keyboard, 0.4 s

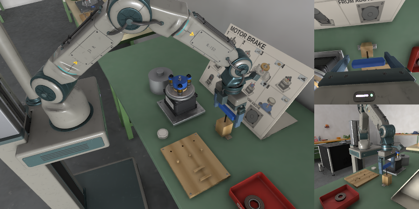R 206 632 580, -1 100 1, 44 1 -90, 107. Base. Camera 737, -6 70 72, 100 8 0

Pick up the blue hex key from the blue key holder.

> r4 x33
